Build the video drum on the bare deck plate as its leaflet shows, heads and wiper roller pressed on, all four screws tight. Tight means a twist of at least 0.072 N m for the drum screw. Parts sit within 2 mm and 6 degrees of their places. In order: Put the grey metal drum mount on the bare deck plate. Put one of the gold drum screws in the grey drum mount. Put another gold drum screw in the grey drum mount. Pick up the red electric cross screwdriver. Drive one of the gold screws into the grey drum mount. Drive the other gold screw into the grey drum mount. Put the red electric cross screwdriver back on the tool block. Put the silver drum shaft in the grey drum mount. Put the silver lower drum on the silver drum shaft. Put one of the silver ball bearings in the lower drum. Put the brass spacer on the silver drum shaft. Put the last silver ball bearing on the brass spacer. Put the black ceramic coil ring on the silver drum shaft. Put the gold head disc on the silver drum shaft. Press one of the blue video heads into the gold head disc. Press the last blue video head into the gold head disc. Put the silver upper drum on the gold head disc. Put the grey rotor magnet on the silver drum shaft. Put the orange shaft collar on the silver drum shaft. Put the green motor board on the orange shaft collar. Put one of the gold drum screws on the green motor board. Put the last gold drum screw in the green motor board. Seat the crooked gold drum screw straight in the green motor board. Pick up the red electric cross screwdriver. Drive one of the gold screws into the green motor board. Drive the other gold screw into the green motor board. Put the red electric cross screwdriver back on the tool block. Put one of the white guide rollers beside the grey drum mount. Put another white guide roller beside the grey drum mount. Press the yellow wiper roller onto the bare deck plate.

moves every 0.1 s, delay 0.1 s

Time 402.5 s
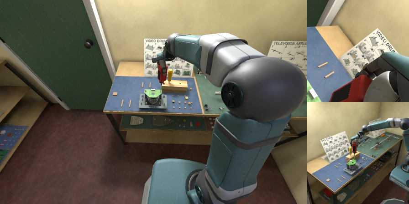C552 R515610397504600500473501596036t509518624i521567625m505571626e543533287 E510553

R501495500503489493500t502529493
R501495500503490494500
R501497500502492494500t501529493
R500498500501495496500
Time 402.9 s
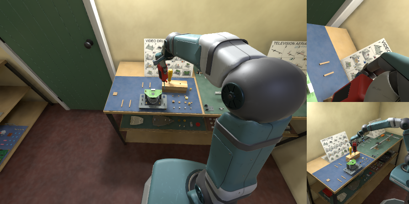C552 R515609397514599505459501591036t506518624i521567625m504572626e543533286 E510553

Rt501528493
hold
hold
R501496500
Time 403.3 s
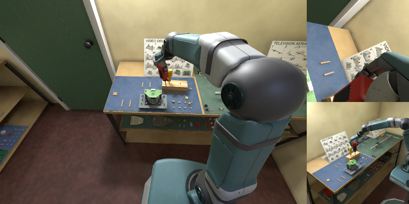C552 R515609397515599505457502590035t502519623i521566625m505572626e543533286 E510553

R501493499
R501488499t504527494i500485495
R500484500
R495482501500501501500
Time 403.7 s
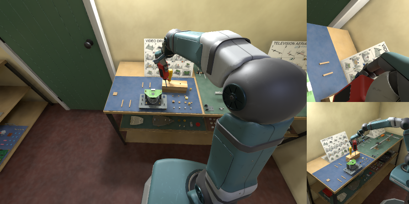C552 R515604397515599505458501591035t501519623i522566625m505572626e543533285 E510553

R490484500499502502500
R482489500498503504500
R476496500498503505500t504527493m500488496
R473501501498504506500
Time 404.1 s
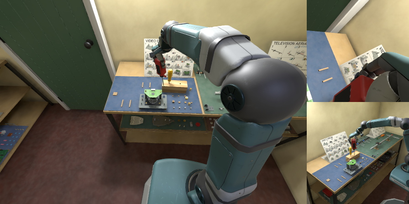C552 R508600397509600502461501592035t500519623i522565625m505572626e541533286 E510553

R472503501498505506500
R472506500498504506500
R473507500498504506500
R476507500498504506500t508526494
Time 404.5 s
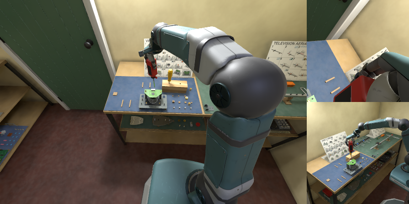C552 R496603397500600499467501594034t498520622i522565625m505573626e538535290 E510553

R480506499499503505500
R485504499499502503500
R490503499499502502500
hold
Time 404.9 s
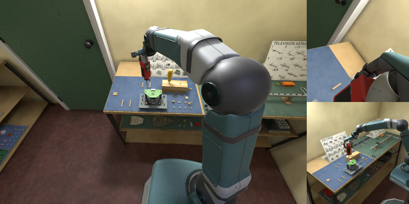C552 R488605397495600497470501596034t498520622i522565625m505573626e536536292 E510553

hold
R500498500501500500500
hold
hold
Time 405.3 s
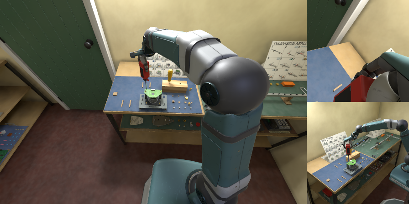C552 R488605397494600498471501596034t498520622i522565625m505573626e536536292 E510553

R501501499
R500504499500501501500
R500505499501501501500
R500504500501501501500
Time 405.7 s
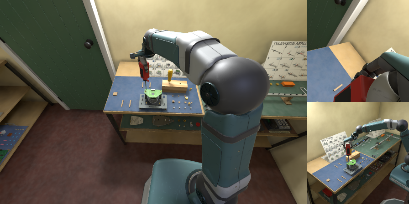C552 R488607397493600498471500596034t498520622i522565625m505573626e536536291 E510553

R500502500
R500502499
R500502499
R500502500
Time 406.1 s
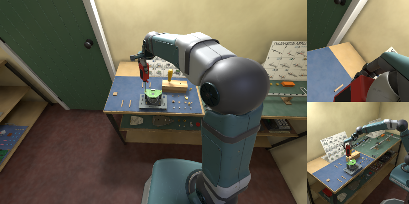C552 R487609397492600498472499596034t498520622i522565625m505573626e536536291 E510553

R501502500
R501502500t509526495i499487496m500487496
hold
hold
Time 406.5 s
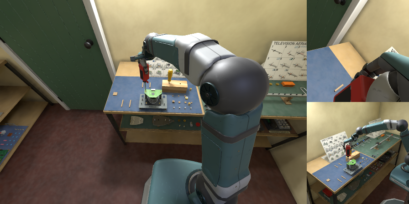C552 R487609397492600499472499596034t499519622i522565625m506573626e536536292 E510553

R500503500500501500500
R500506500500502501500
R501507500500502501500
R501508500499502501500
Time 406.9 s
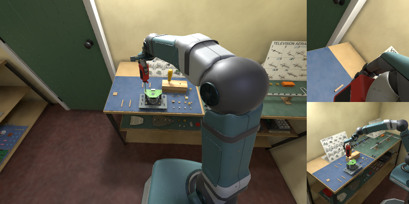C552 R488609398491600499473498596034t499519622i522565625m506572626e536536292 E510553

R500509500499503502500
R499509500
R499509500499502501500
R499510500499502501500
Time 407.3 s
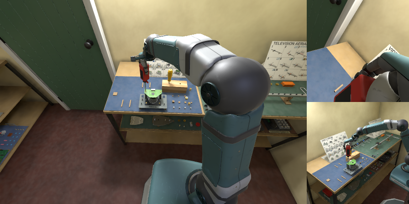C552 R488610398489599499476498597034t499520622i522565625m506572626e536536292 E510553

R499510500499503502500
R499510499499503502500
R498510499499502502500
R498509500499502501500
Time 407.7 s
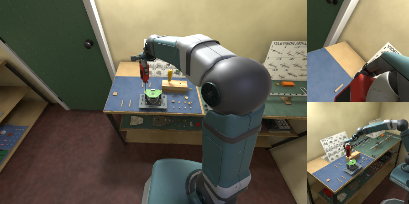C552 R488610398486599499480498598034t499520622i522565625m506572626e536536292 E510553

R498510500498502501500
R498510500499503502500
R498509499499503502500
R498509499499502502500
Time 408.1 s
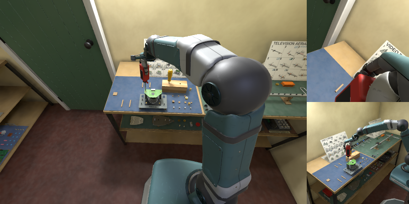C552 R488610398484599499483499599034t499520622i522565625m506572625e536536292 E510553

hold
R498510500499501501500
hold
hold
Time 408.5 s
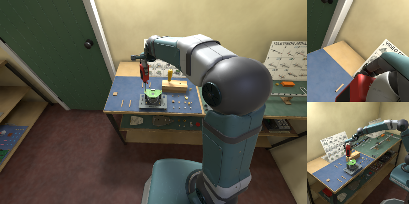C552 R488610398483599498485499599034t499520622i522565625m506572625e536536292 E510553

hold
hold
hold
hold
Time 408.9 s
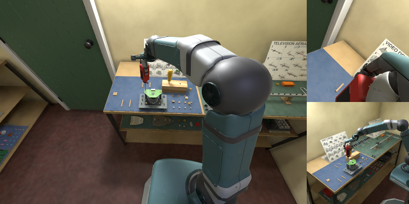C552 R488610398483599498485499599034t499520622i522565625m506572625e536536292 E510553

hold
hold
R497509499t510526495m499488497
hold
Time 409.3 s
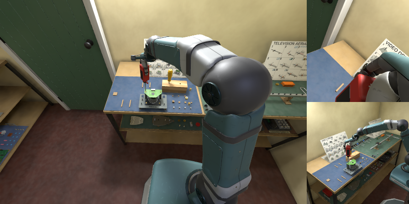C552 R488611398483599498484499599034t497520622i522565625m506573625e536536292 E510553

R498509500
Rt516525496
Rt522525498i499492497
Rt526524498m497487496
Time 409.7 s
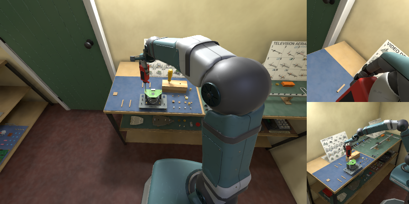C552 R487611397483599499483498599029t488522619i522561624m508573626e536536292 E510553

R503509502t527524498
R503510502t528525498m497486496
Rt529525498
Rt530525498m497487496
Rt531526497
hold
Rt533526497i498491497
hold
R504510502t534526497m496485496
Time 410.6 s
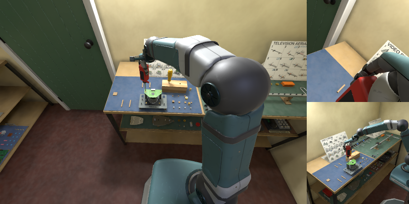C552 R486611397484599499482498598030t490522619i521562624m508573625e536536292 E510553

Rt535527496m496484495
Rt536527496m496485496
hold
R505510502499503501500t537528495i499490496
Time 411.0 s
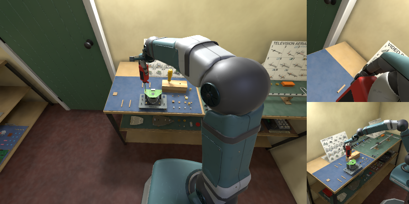C552 R486611397484599499482498598031t491522620i521562625m507574626e535536292 E510553

Rt524525497i500489495m497486496
hold
hold
R505508502499501499500
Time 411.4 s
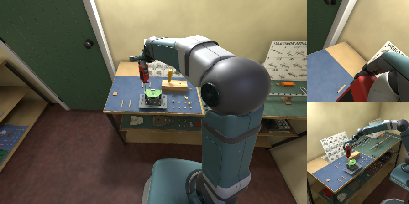C552 R486611397484599499482498598031t491522620i522562624m507574626e536536292 E510553

R504505502500497497500
R503503502500495495500
R503501502501494495500
R502499502501493495500
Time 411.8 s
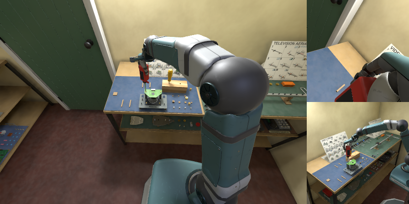C552 R487611397491600499473499596033t494520621i522563624m506573626e535536292 E510553

R502497501501493495500
R503496502502494495500
R503495502502495496500t517527495i499488496m499488496
R503494501502495496500
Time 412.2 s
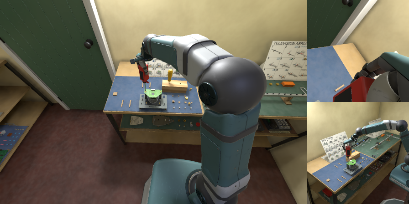C552 R487610397499600500463499593034t498519622i522564624m506573626e535537292 E510553

R503493501502496497500t513527495m499488497
R504493501501497498500
R505493501501499499500t510527494
hold
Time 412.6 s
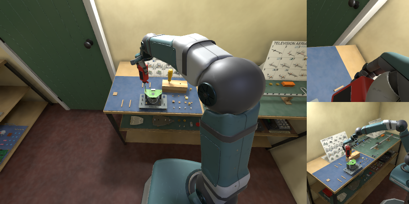C552 R486610396502600502458499591035t500519622i522565624m506573627e535537292 E510553

R505493501t508528494
hold
R504493501501499499500t506528494
R504493501501497498500t517528494m499487495
R504495499501496497500
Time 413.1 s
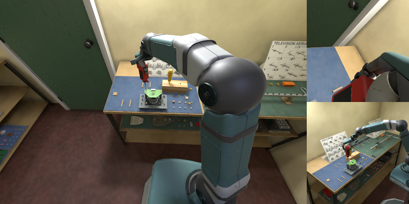C552 R487608397503600503456498590035t501519623i522565625m505572626e535536292 E510553

R503501500501496496500
R501501500501497497500t506529493i498484495m499489497
Rt502529492m500490497
R501500500t500529492
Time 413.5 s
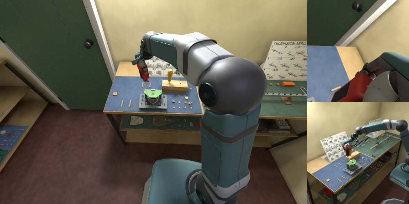C552 R487609397506600505452499588036t509518624i521568625m504571626e535536292 E510553

hold
Rt502528493
R501497499
R500494499t503527493
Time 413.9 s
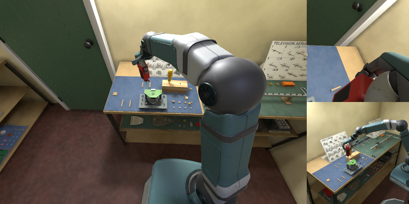C552 R487609397506600504452499588036t504519623i521567625m505572626e535536292 E510553

R500490500
R500486500
R506482502500501500500
R515480506500504500500t504526494i500484495
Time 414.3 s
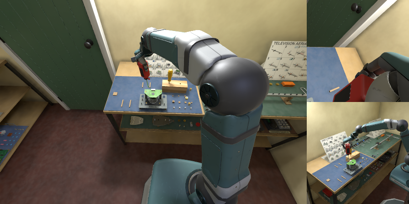C552 R488603397506600505453499588035t502519623i521567625m505573626e536536291 E510553

R528484511499508501500
R541491517498511502500
R549497521499513502500
R552502522499514502500
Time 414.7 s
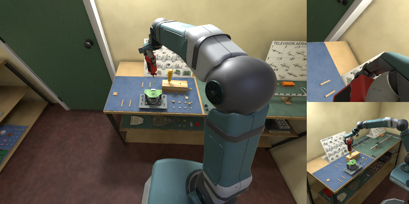C552 R503599404504600502466499594035t500519622i522565625m505573626e539536292 E510553

R553505521499514502500
R553507521499514502500
R553509521499513502500
R553511521500513502500
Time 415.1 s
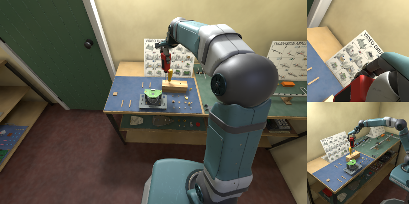C552 R524603412500600499486501599035t500519622i522565625m505573626e544538298 E510553

R552512521500513502500
R552513520500513502500
R548513519500512502500
R542513516500510502500
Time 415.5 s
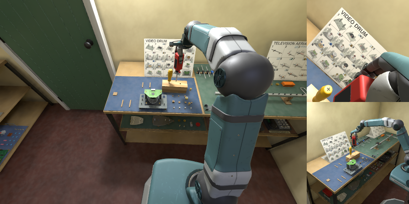C552 R545608421496600499505501600035t499519622i522565625m505573626e549542305 E510553

R532511511500507501500
R521509507501505501500
R511505503
R506502501
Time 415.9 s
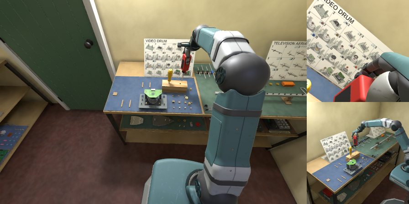C552 R554613424494600500513501599035t499519622i522565625m505573626e552545308 E510553

hold
hold
R500498499500500500500
hold
hold
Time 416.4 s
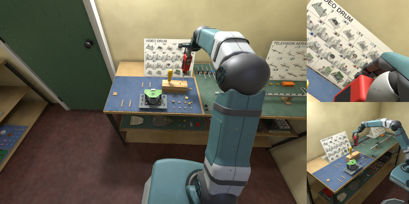C552 R555613424494600500513501599035t499519622i522565625m505573626e553545308 E510553

R500498499
hold
hold
hold
R499501499
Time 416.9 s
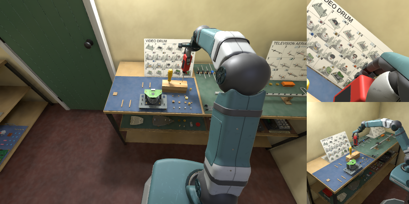C552 R555613424494600500513501599035t499519622i522565625m505573626e552545308 E510553

R498504499500501501500t506526494i499486495
R497505499501501501500
R498504499
R498503499501501501500
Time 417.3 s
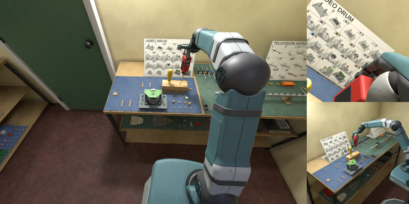C552 R553615424493600501514500599034t498520622i522565625m505573626e552544308 E510553

R498503499
R499505499
R500506499
R501507499
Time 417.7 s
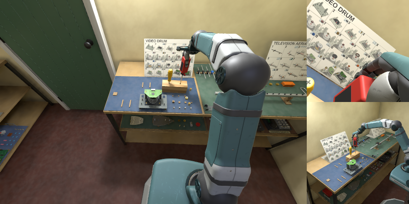C552 R553617424492600502515500599034t498520622i522565625m505573626e552544308 E510553

R501507500
R501508500
R500509500
R500512499
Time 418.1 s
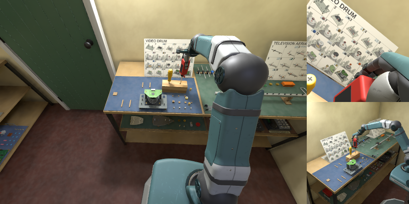C552 R553621424492600502515500599034t498520622i522565625m505573626e552545309 E510553

R500515499
R501517500
R501517500
R501515499
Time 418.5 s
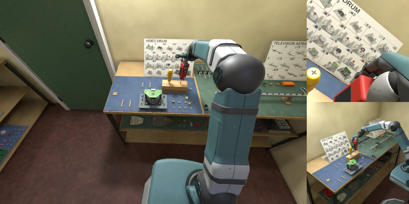C552 R553629424493600502515500599034t498520622i522565625m505573626e552547311 E510553

R500512499
R500508500t509526495
R500505500
hold
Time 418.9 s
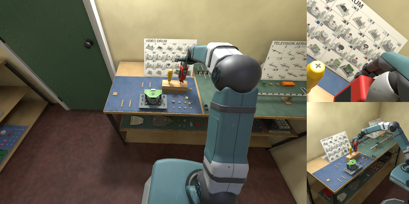C552 R553633424492600502515500599034t499519622i522565625m505573626e552548312 E510553

R501499499
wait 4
R500500500
hold
R501500500
hold
hold
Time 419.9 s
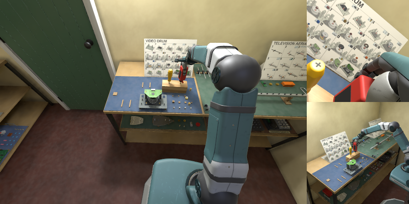C552 R553633424493600502515500599035t499519622i522565625m505573626e552548312 E510553

R500500500
R500501500t504514498i499493498m500494499
Rt499500500i500499500m500499500
R500501500t500498500i500502500m500502500
Rt500496500i500504500m500504500
Rt505492500i500514500m500510499
Rt511486501i500520500m499515499
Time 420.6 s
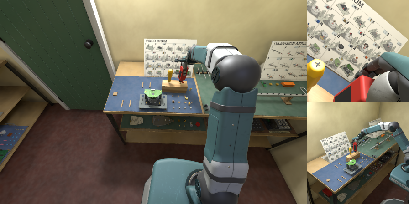C552 R553634424493600501515500599042t499515622i522568625m506576626e552548313 E510553

Rt512491501m499511499
Rt510496501i499508500m499505499
Rt506501501m499500500
hold
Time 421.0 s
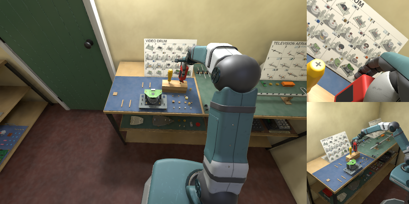C552 R553634424493600502515500599067t512505624i521587625m505588625e552548313 E510553

R500496500t502501500
R500490500t501500500i500501500
R500482500
R500475500
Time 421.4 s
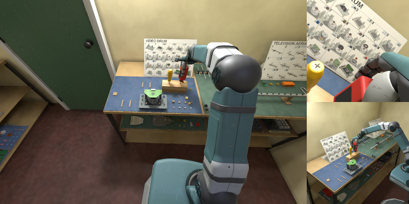C552 R553631424493600502515500599066t514506624i521587625m504588625e552547311 E510553

R500473500
R500476500
R500484500
R500493500
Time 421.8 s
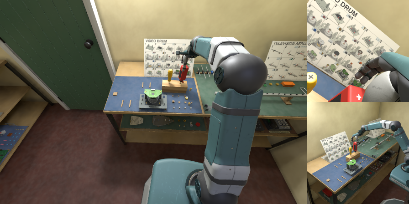C552 R553620424493600502515499599067t514506624i521588625m504587625e552545309 E510553

hold
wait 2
Ri500501501m500499500
Rt501496501i499505501m500487496
Rt501489501i497511500m501466480
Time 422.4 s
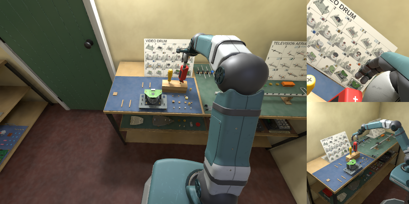C552 R553619424493600502515500599067t514506624i521589626m504586625e552545309 E510553

Rt501485500i495514499m502461462
Rt500487498i495512498m502473460
Rm501489474
hold
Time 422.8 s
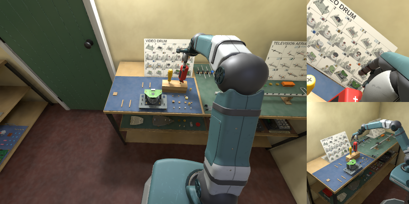C552 R553619424493600502515500599070t515490624i516605624m506545584e552545309 E510553

Rm500499494
Rm500500495
hold
hold
